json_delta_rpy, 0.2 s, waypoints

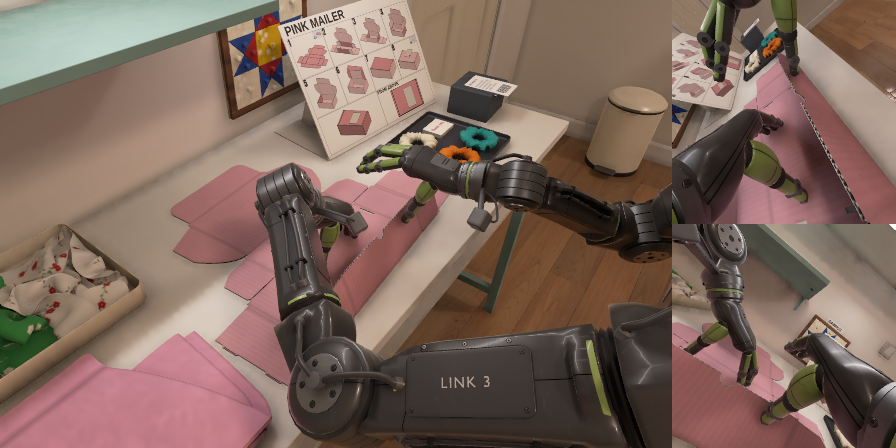R 511 -44 102, 65 13 -75, 74 15 66, 96, tips 16 -11 124, 21 106 124, 4 106 125, -13 107 122, -28 104 102. L 541 56 15, 1 -3 -100, -18 98 -3, 96, tips 16 13 123, 21 -106 124, 4 -108 125, -12 -106 122, -28 -104 102. Base. Camera 135 528 596, 50 -58 -64, -76 -65 0

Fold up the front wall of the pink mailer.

{"right": {"position": {"x": -26.2, "y": -2.4, "z": 4.0}, "rotation": {"roll": 0.5, "pitch": -2.8, "yaw": 0.0}, "thumb": {"thumb_x": 0.4, "thumb_y": 2.2, "thumb_z": 0.6}, "index": {"index_x": 0.0, "index_y": -0.1, "index_z": 0.0}, "middle": {"middle_x": 0.0, "middle_y": -0.1, "middle_z": 0.0}, "ring": {"ring_x": 0.0, "ring_y": -0.1, "ring_z": 0.0}, "little": {"little_x": 0.0, "little_y": -0.1, "little_z": 0.0}}, "left": {"position": {"x": -1.6, "y": 1.2, "z": -8.1}, "rotation": {"roll": 0.5, "pitch": 0.5, "yaw": 0.0}, "grip": 0.94, "thumb": {"thumb_x": 0.0, "thumb_y": -7.0, "thumb_z": 2.0}, "index": {"index_x": -0.1, "index_y": 0.2, "index_z": 0.2}, "middle": {"middle_x": 0.5, "middle_y": 5.7, "middle_z": 1.6}, "ring": {"ring_x": 0.0, "ring_y": -0.1, "ring_z": 0.0}, "little": {"little_x": 0.1, "little_y": -0.4, "little_z": -0.1}}}
